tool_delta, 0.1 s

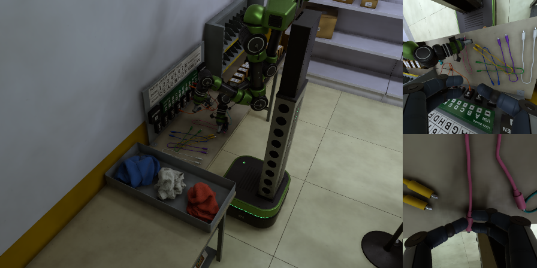R 157 1481 1669, 17 98 -5, 49 -3 87, 4, tips 0 -11 127, 12 11 130, -12 9 131. L 16 1176 1548, 13 88 45, -63 43 -65, 22, tips 0 20 129, 12 -19 130, -12 -19 131. Base. Camera 1490, 1 67 74, 100 -1 0

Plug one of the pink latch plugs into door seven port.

R500500495500500500496t500505498i500495498m500494497 L500500500500500500501t500500500i500500500m500500500
